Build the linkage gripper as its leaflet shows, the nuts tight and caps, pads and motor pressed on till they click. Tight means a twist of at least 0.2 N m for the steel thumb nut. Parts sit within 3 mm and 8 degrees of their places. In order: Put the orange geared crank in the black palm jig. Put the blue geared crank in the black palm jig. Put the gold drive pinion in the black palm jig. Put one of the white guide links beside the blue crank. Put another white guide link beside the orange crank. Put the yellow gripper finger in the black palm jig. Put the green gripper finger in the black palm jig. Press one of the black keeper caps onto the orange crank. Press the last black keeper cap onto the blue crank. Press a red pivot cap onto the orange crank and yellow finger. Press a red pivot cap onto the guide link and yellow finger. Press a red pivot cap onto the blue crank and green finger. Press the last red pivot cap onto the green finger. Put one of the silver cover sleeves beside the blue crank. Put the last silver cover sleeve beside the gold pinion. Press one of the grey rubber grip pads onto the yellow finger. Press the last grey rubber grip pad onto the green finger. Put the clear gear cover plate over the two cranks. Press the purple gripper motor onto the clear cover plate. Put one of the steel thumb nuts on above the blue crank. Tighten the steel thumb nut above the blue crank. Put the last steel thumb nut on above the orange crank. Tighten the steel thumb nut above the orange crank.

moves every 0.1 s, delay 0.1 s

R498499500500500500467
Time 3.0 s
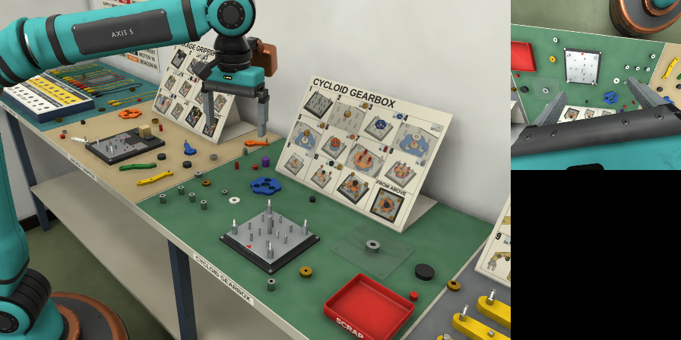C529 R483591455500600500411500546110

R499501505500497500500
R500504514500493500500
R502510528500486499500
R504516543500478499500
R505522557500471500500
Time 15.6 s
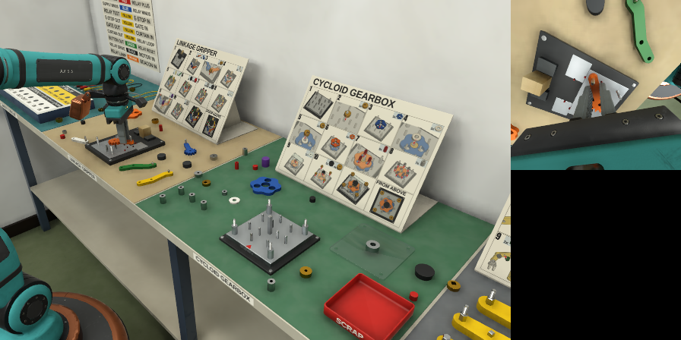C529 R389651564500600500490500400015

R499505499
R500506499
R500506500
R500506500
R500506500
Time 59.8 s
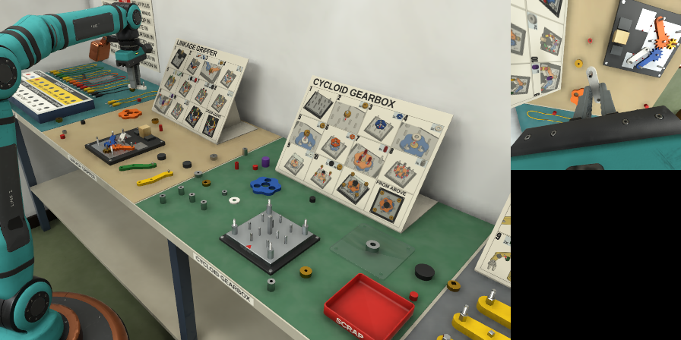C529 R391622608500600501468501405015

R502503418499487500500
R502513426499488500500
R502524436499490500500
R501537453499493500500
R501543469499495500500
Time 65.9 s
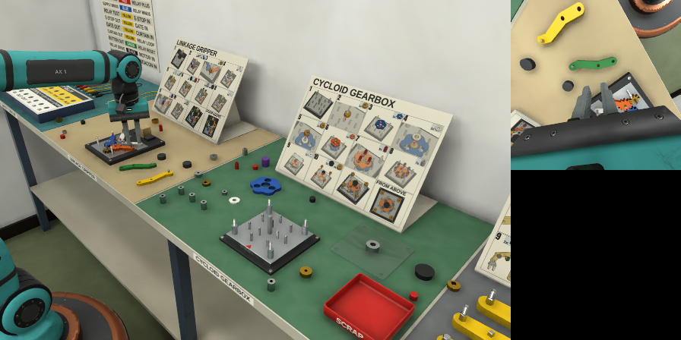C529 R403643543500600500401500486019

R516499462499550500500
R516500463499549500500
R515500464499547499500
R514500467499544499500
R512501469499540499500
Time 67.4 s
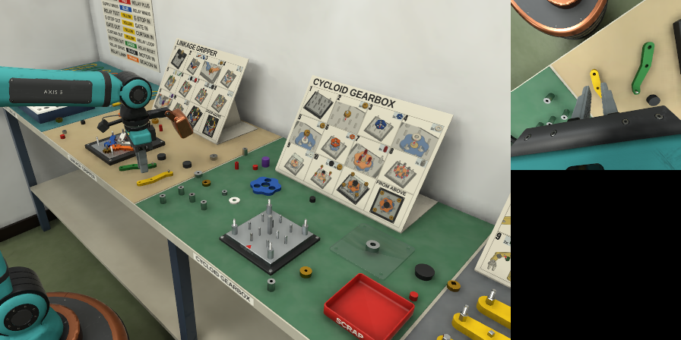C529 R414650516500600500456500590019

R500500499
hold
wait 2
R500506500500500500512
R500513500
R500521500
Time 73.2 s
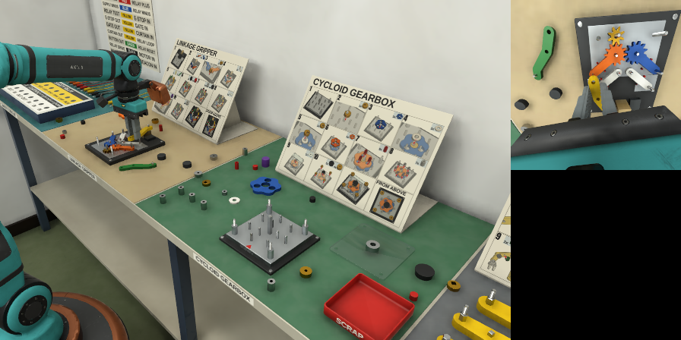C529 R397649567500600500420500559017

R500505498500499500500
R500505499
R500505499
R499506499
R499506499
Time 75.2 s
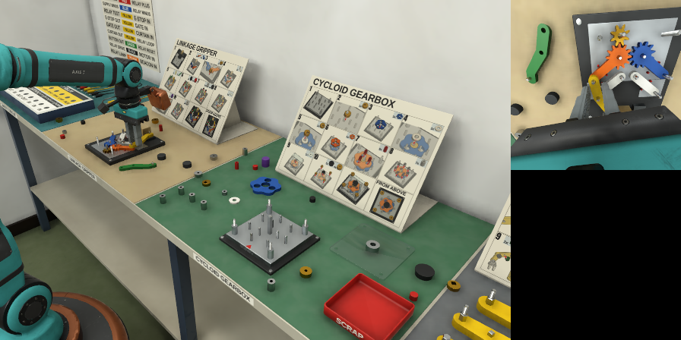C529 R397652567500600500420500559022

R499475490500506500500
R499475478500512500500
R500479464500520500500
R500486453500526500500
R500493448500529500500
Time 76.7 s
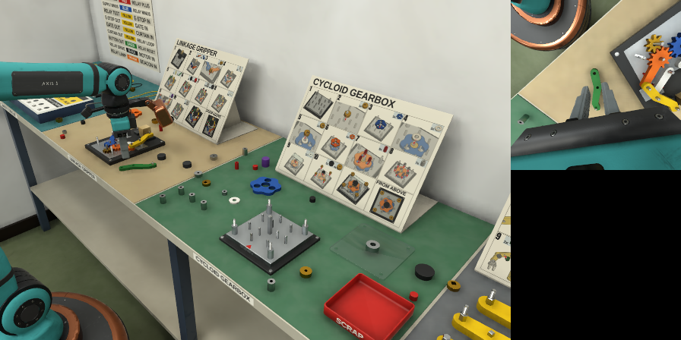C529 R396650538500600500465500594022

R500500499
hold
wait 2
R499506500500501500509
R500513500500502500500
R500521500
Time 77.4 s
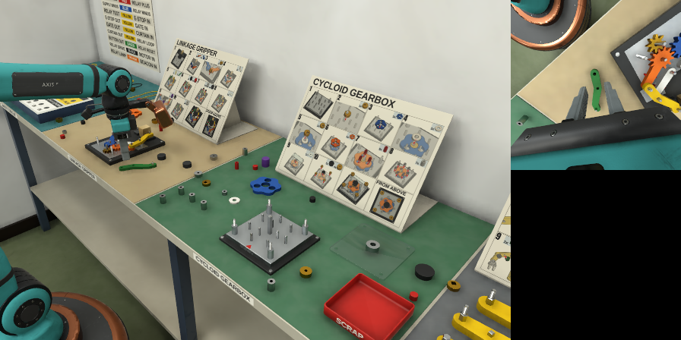C529 R396652538500600500466500594031

R500523499
R499521499
R499515499
R499509499
R500505499
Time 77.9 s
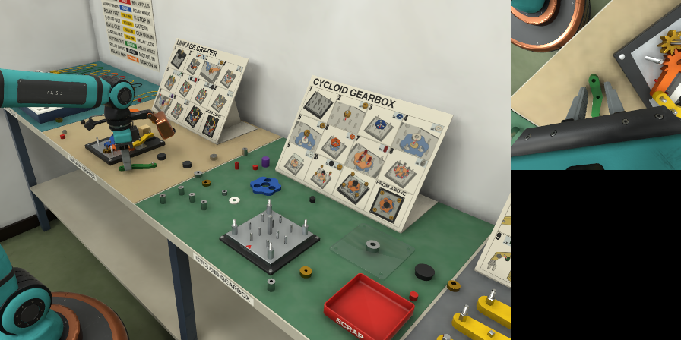C529 R397660538500600500466500594031

hold
hold
hold
R499499499501501500469
hold
hold
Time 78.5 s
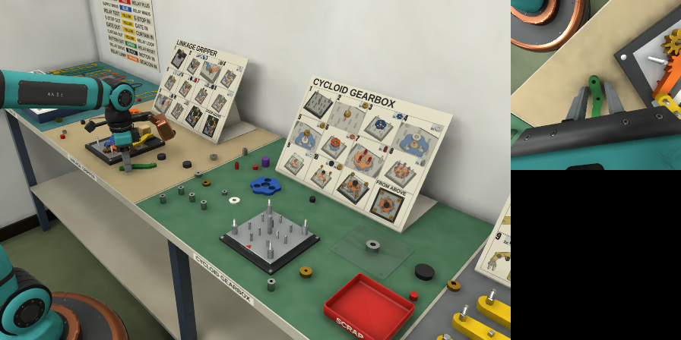C529 R397660538500600500467500594019

R500499500500500500500
R500499500
hold
R499498499
R499491499
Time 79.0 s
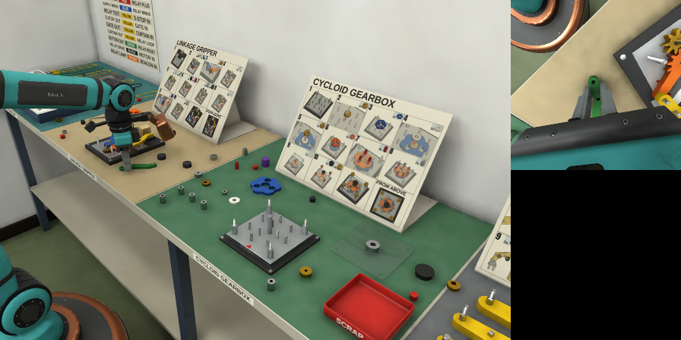C529 R397660538500600500467500594017

R499483499
R500477499
R500476499
R500480499
R499485500
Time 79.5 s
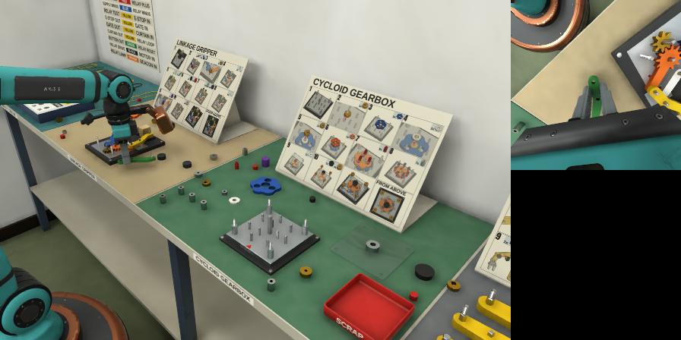C529 R397653538500600500467500594017

R499492499
hold
R500498499
hold
hold
R498491502
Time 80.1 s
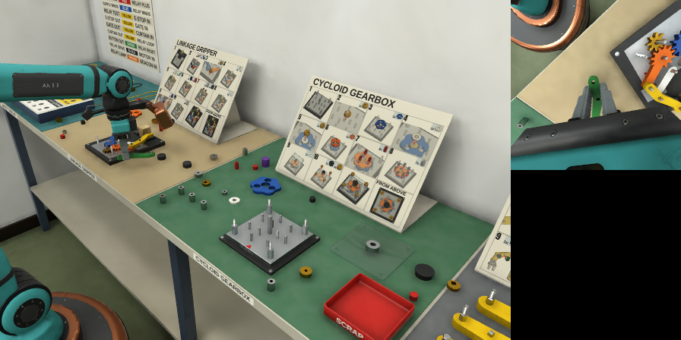C529 R397651538500600500467500594017

R496483508500499500500
R490476522500497500500
R484476538500495500500
R477482554500492500500
R473489564500491500500
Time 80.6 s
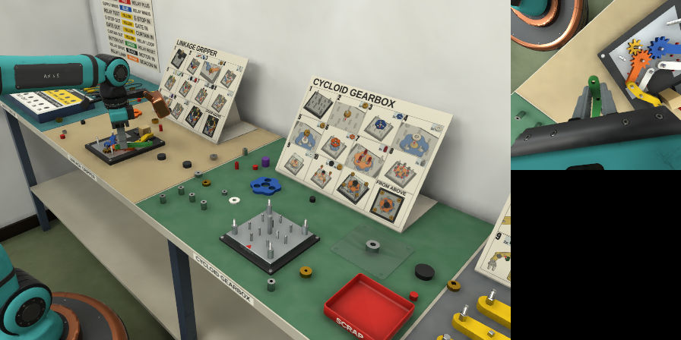C529 R393643548500600500463500593017

R471495567500491500500
R472498566501492501500
R474500560501492501500
R477501554501493501500
R480502546501494500500
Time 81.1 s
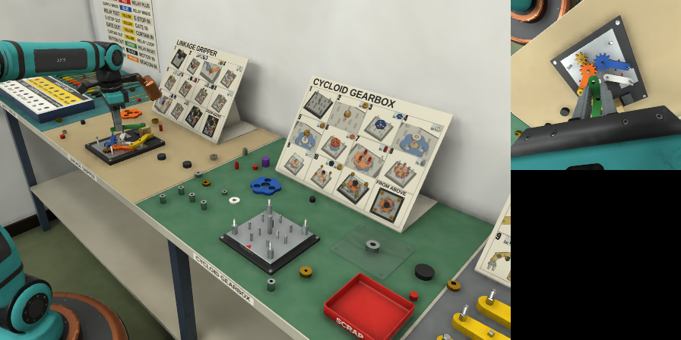C529 R382642574500600499452501588017

R483503539501495500500
R487506529501496500500
R491509520
R495510511
R497509505
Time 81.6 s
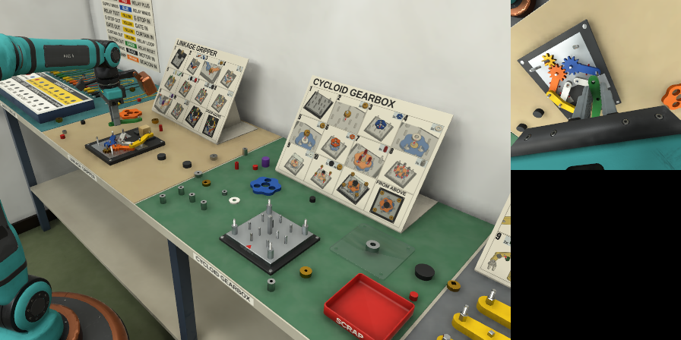C529 R377645587501600500447500585017

R499507501
R500505499
R500503499
R500502499
hold
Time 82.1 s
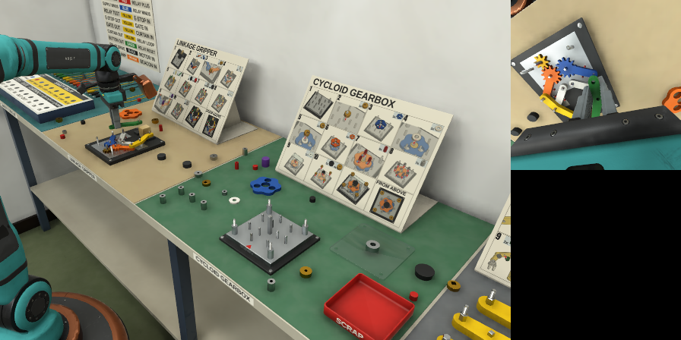C529 R377648587500600500447500585017

hold
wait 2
R500501499
R500503499
R500505499
R500505499
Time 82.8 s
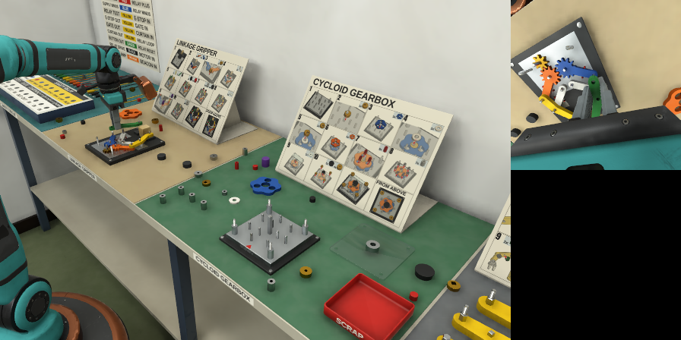C529 R377649587500600500447500585017

R500505499
R500505499
R500505499
R500505499
R500505499
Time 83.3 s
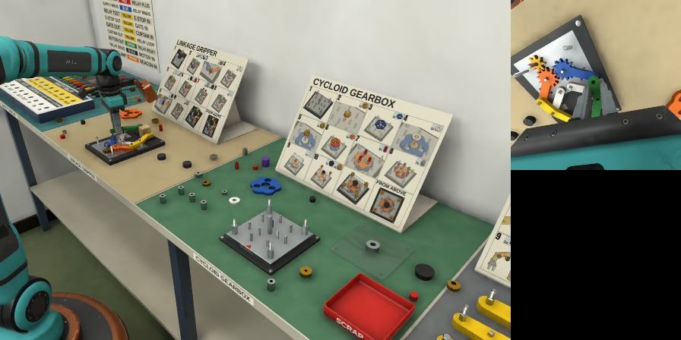C529 R377652587500600500447500585017

R500505499500499500500
R500505499500498500500
R500505499500497500500
hold
hold
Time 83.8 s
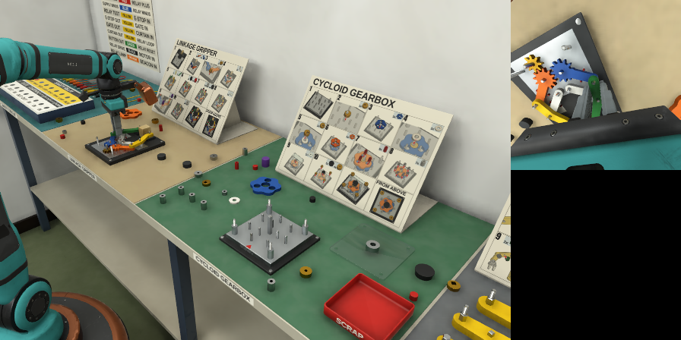C529 R377654587500600500445500583017

R500500500
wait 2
R500499499
hold
R500499499500500500515
R500499499500500500505
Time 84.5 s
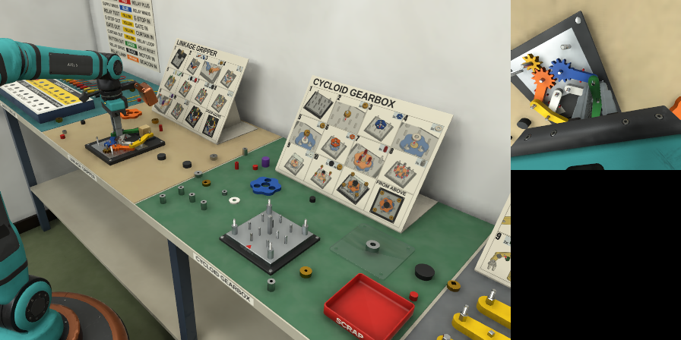C529 R377655587500600500445500583018

hold
hold
R500497499
R500493499
R500488499
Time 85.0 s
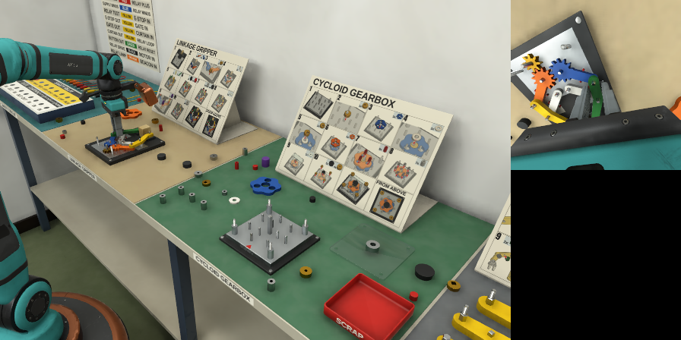C529 R377654587500600500445500583022

R500482499
R497477501
R490474507
R478475517
R464481529
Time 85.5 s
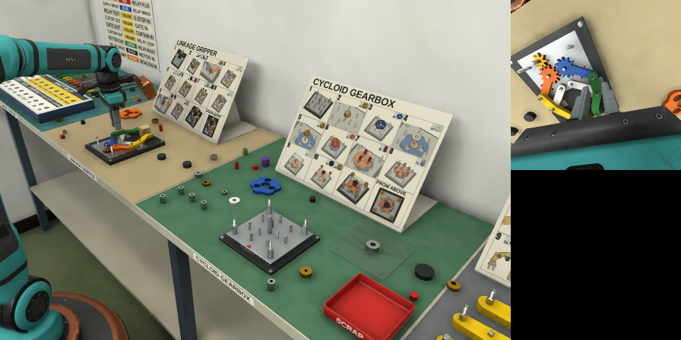C529 R376647589500600500445500583022

R452488539
R445494544
R443497546
R444498544
R448499541
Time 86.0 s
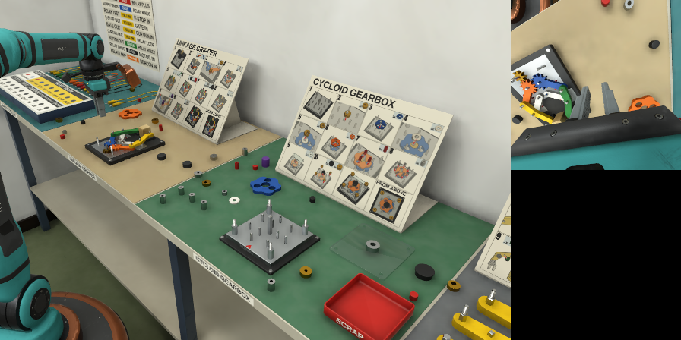C529 R356643605501600500445501583022

R453501537
R459502533
R465504528
R471507522
R479510516
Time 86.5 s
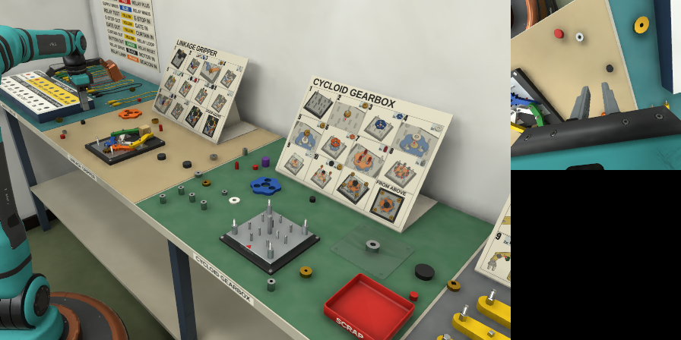C529 R338644620501600500445501583022

R487513510
R494512504
R498510500
R500507499
hold
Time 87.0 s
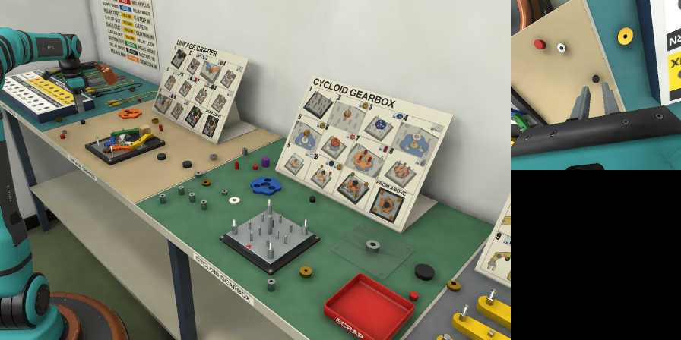C529 R333649624500600500445500583022

hold
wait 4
R501499498
hold
hold
hold
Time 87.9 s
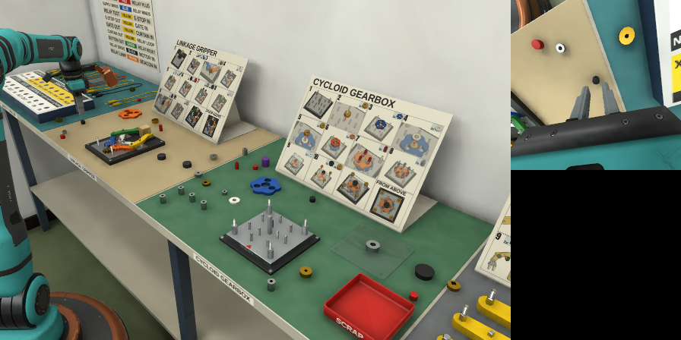C529 R334650624500600500445500583022

R500505499500500500507
R500512498
R500520498
R500522498
R500520499
R500515499
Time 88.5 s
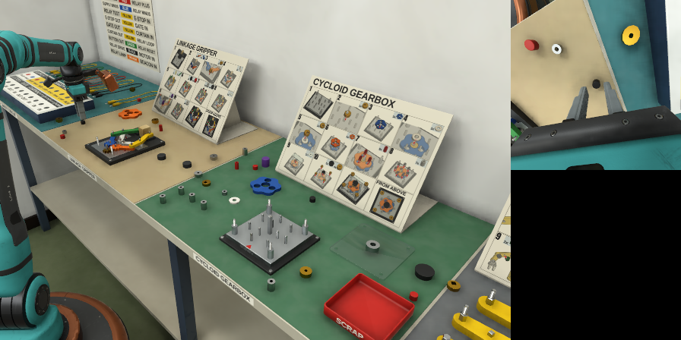C529 R333656624500600500445501583029

R501508499
R501504498
hold
hold
hold
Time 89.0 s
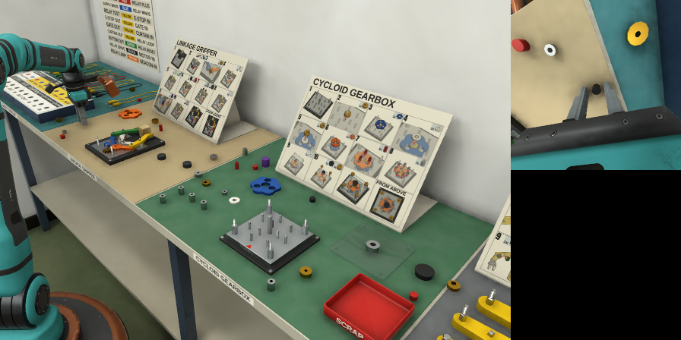C529 R334660624500600500445500583029

R500498499501500500471
hold
hold
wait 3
R500498499
R500491499
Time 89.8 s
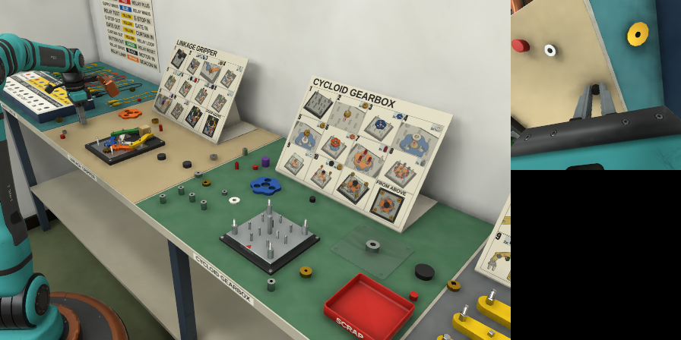C529 R333660624500600500445500583015

R500483499
R501477499
R501476498
R501480499
R500484499
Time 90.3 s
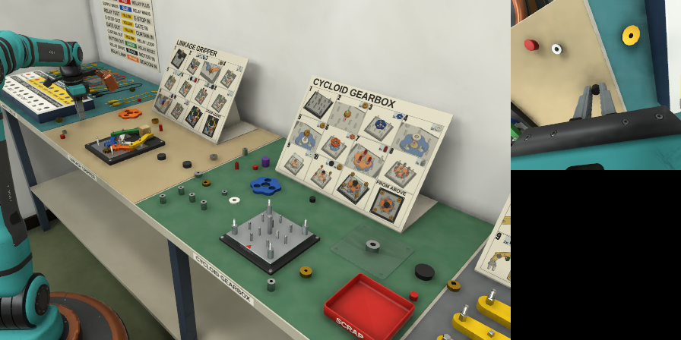C529 R334652624500600501445500583015

hold
hold
hold
hold
R504489496500501500500
R509480491500502500500
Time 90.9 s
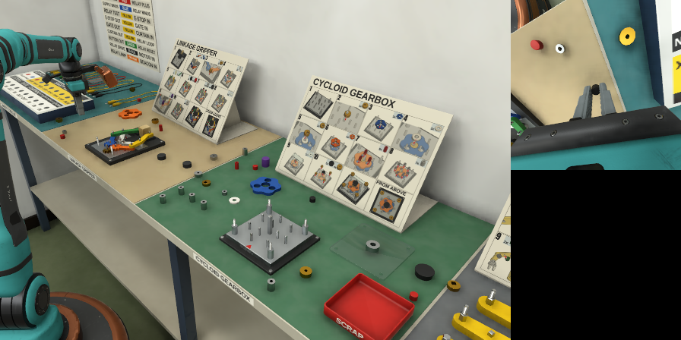C529 R334650624500600500445500583015

R522474478500507501500
R535475465500511501500
R548483452500516500500
R557490444500518500500
R561496439499520499500
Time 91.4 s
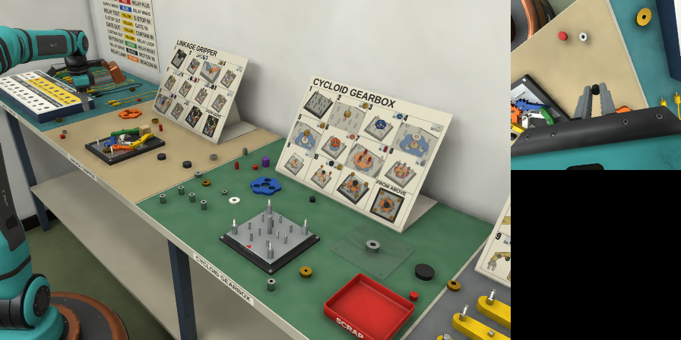C529 R348642610499600501459499591015

R563498438499520499500
R561499439499520499500
R559499442499519499500
R553500447500517499500
R548502453500515499500
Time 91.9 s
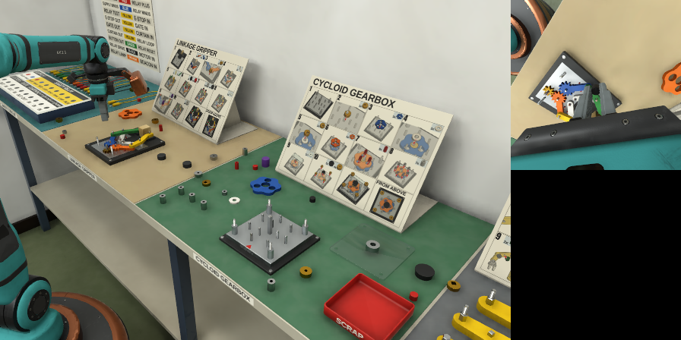C529 R372642586499600501486499599015

R541505460500513499500
R534508466499511499500
R525512475499508499500
R516516483499505499500
R508515491
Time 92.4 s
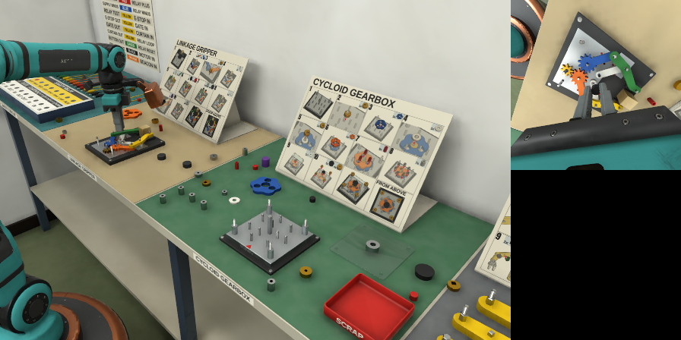C529 R385646572500600500501500600015

R503512496
R501508499500501500500
R500505499
R500503499
R500502499
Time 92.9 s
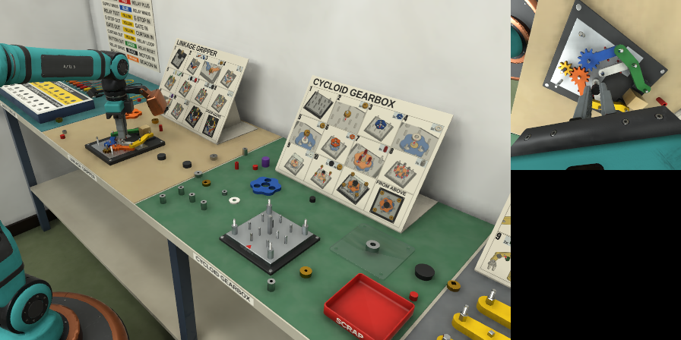C529 R386650572500600500502500600015

hold
hold
hold
R499499499
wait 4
R499499500
hold
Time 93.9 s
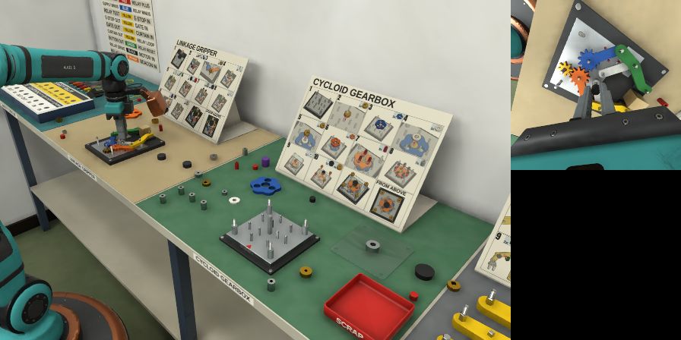C529 R386650572500600500502500600015

hold
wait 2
R499500499
R499503499
R499505499
R500506499
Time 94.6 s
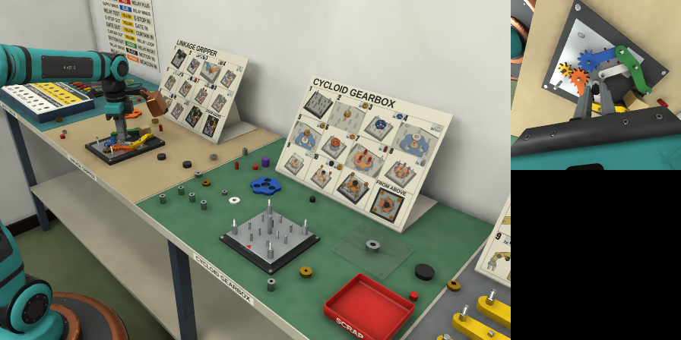C529 R386651572500600500502500600015

R500506499
R500506499
R499505500
R500505500
R500504499
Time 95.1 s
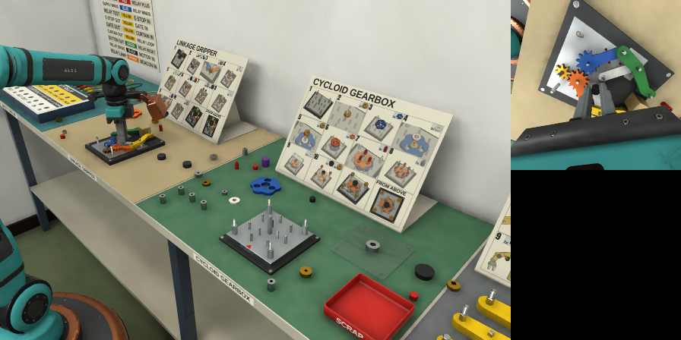C529 R386654572500600500502500600015

R500505499
hold
hold
R500503499
R500501499
R500499499
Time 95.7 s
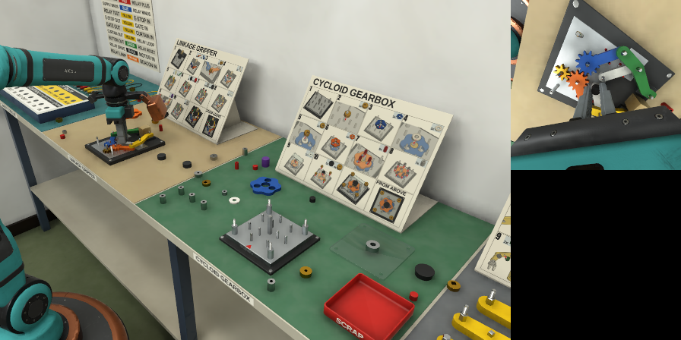C529 R386654572500600500502500600015

hold
hold
R500499499500500500514
R500499499500500500505
hold
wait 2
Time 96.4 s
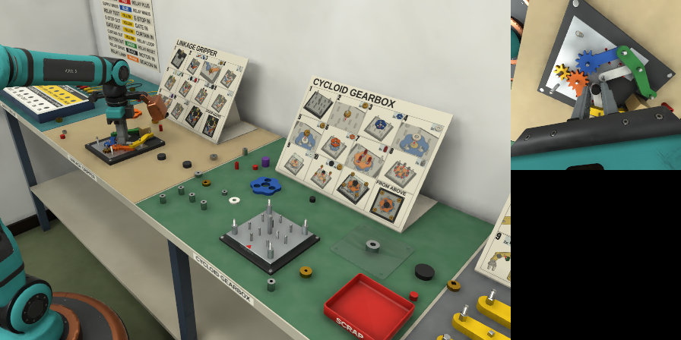C529 R386654572500600500502500600020

R499495499
R499491499
R500484499
R501479499
R510476494500501500500
R522475487500503500500
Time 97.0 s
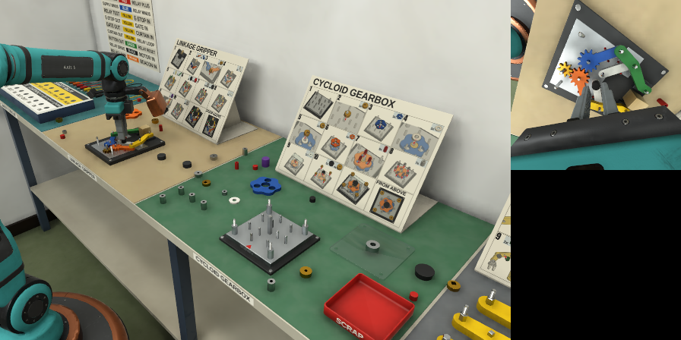C529 R386648571500600500503500600020

R542479477500505500500
R558486468500507500500
R569493462500508500500
R574497459500509499500
R576498457500509499500
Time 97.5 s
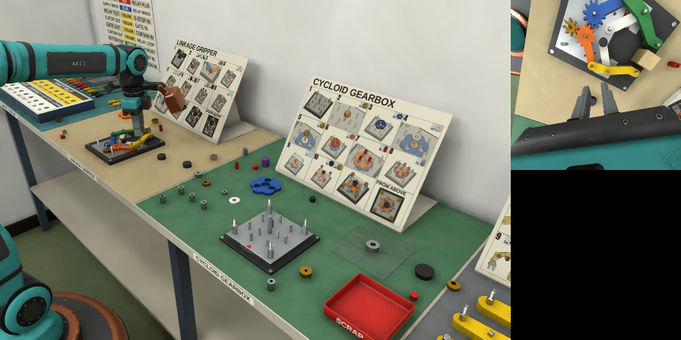C529 R409643559499600501512499599020

R577499457499509499500
R577500457499509499500
R577500457499509499500
R577500457499509499500
R577499457499509499500
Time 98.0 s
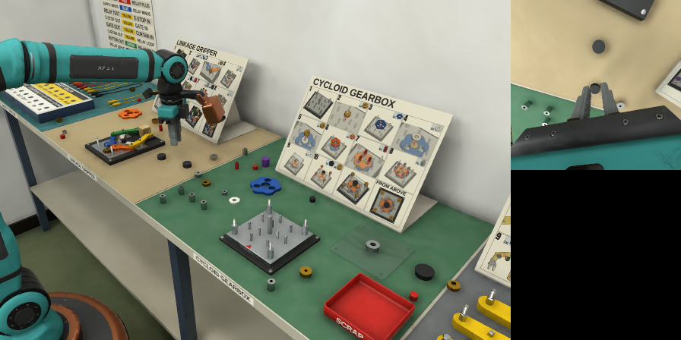C529 R440643542499600501525500597020

R577499457499509499500
R577499457500510499500
R576500458500509499500
R576499458500509499500
R576500458499509499500
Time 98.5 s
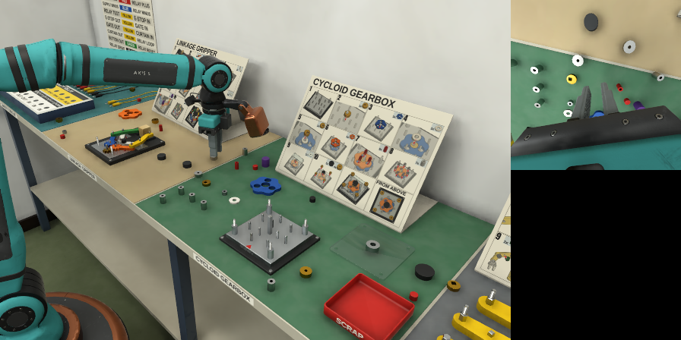C529 R472643524499600501537499593020

R577499458499509499500
R577500458499509499500
R576499458499509499500
R573500459499509499500
R569499461499509499500
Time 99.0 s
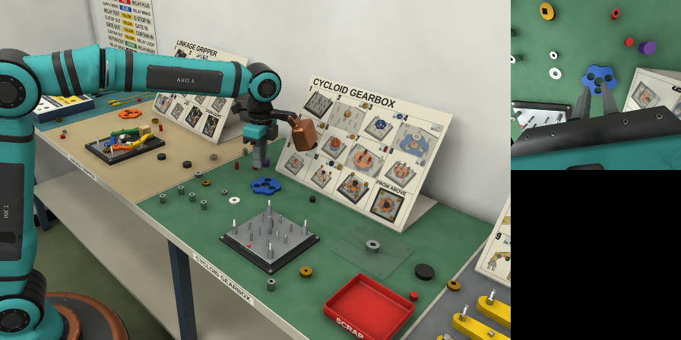C529 R503643507499600501549500587020

R563500465499508499500
R557501469500507499500
R549503473500506499500
R541505477500505499500
R530509483
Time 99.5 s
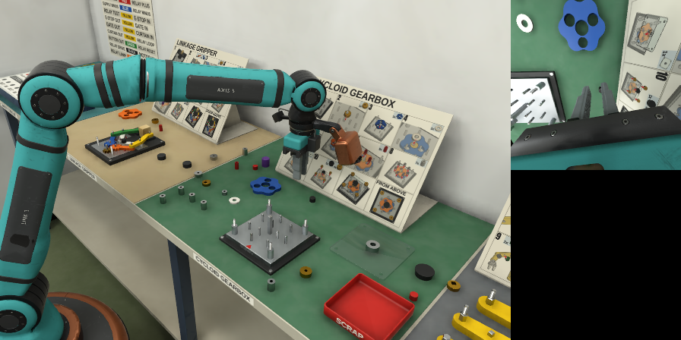C529 R526644494500600501557500582020

R520513488499503500500
R510514493
R504511497
R501507499500500499500
R499504500
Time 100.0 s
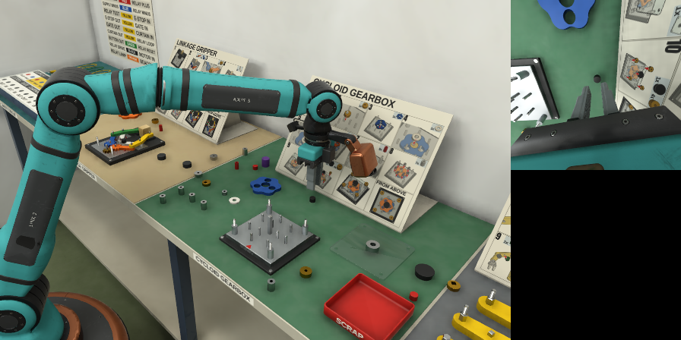C529 R532649491500600500559500580020

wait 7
R498498500
hold
hold
R499505501500500500509
R499512502
